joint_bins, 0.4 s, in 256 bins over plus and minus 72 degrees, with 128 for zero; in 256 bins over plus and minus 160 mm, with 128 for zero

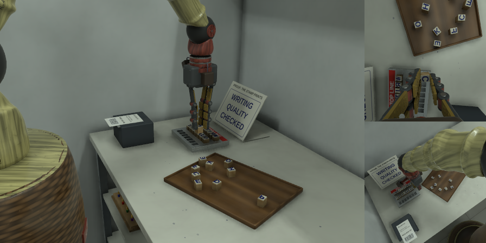R joints -37 25 33 82 -1 41 103, 513 367 107, -1 -2 -100, -91 -41 1, 19. Torso joints 259. Base. Camera 330 -682 531, 11 92 -37, 99 -13 0

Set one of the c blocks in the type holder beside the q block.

124 135 128 123 128 126 142 18 128 128 128 128
